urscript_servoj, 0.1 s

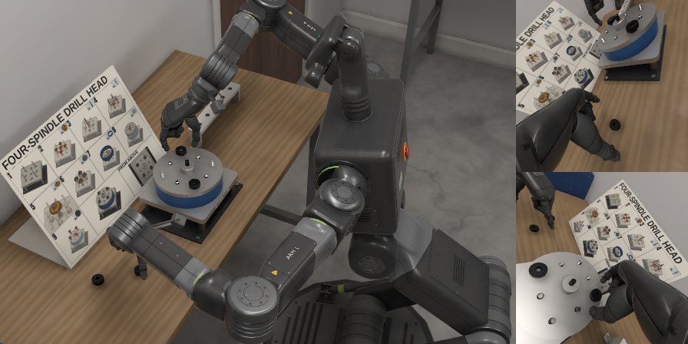R joints 119 25 -91 112 -104 74 -113, 472 15 145, 0 0 -100, 91 42 0, 33, tips 15 14 125, 16 81 126, 6 43 79, -10 40 66, -21 39 60. L joints 115 74 -102 103 115 -60 -35, 484 313 67, 0 0 -100, -53 85 0, 72, tips 15 12 123, 15 -106 124, 6 -44 74, -10 -40 66, -21 -39 60. Torso joints 179. Camera -45 1357 1391, 17 -71 -68, -97 -23 0
servoj([2.0827, 0.4412, -1.5835, 1.9527, -1.8177, 1.2900, -1.9761]) # right
rq_move(168) # right
set_thumb([0.015, 0.014, 0.125]) # right
set_index([0.016, 0.081, 0.126]) # right
set_middle([0.006, 0.043, 0.079]) # right
set_ring([-0.010, 0.040, 0.066]) # right
set_little([-0.021, 0.039, 0.060]) # right
servoj([2.0006, 1.2948, -1.7763, 1.7913, 2.0030, -1.0492, -0.6086]) # left
rq_move(64) # left
set_thumb([0.015, 0.012, 0.123]) # left
set_index([0.015, -0.106, 0.124]) # left
set_middle([0.006, -0.044, 0.074]) # left
set_ring([-0.010, -0.040, 0.066]) # left
set_little([-0.021, -0.039, 0.060]) # left
set_torso([0.179])

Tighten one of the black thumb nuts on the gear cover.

rq_move(38) # right
set_thumb([0.015, -0.010, 0.123]) # right
set_index([0.023, 0.105, 0.124]) # right
set_middle([0.005, 0.092, 0.125]) # right
